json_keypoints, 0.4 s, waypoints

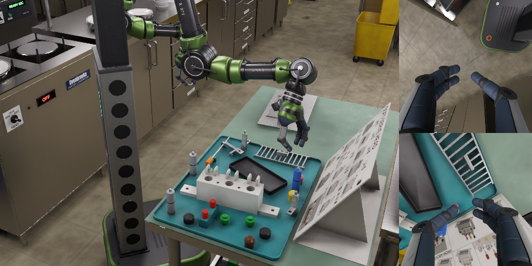R 377 -546 1008, 17 -10 -98, 94 33 12, 25, tips 0 -22 145, 12 21 146, -12 21 146. L 250 226 911, 19 1 -98, -98 -4 -19, 20, tips 0 19 145, 12 -18 147, -12 -18 147. Base. Camera -266 -1610 1772, 25 82 -51, 96 -29 0
{"right": {"points": [357.1, -533.4, 1125.4, 356.0, -553.2, 1005.0, 398.2, -538.4, 1010.6], "thumb": [0.0, -21.7, 145.2], "index": [11.5, 20.5, 146.3], "middle": [-11.5, 20.5, 146.3]}, "left": {"points": [226.4, 225.1, 1028.5, 229.9, 225.5, 906.8, 269.4, 227.1, 914.6], "thumb": [0.0, 19.0, 145.3], "index": [11.5, -18.4, 147.0], "middle": [-11.5, -18.4, 147.0]}, "base": [0.0, 0.0, 0.000]}

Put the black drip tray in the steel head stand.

{"right": {"points": [299.0, -533.2, 1091.5, 278.5, -541.9, 971.5, 320.2, -524.1, 971.6], "thumb": [0.0, -21.8, 144.9], "index": [11.5, 20.8, 146.4], "middle": [-11.5, 20.8, 146.4]}, "left": {"points": [226.2, 225.2, 1028.5, 229.4, 225.6, 906.8, 269.4, 227.2, 914.7], "thumb": [0.0, 19.2, 145.3], "index": [11.5, -18.3, 147.0], "middle": [-11.5, -18.3, 147.0]}, "base": [0.1, 0.1, 0.000]}
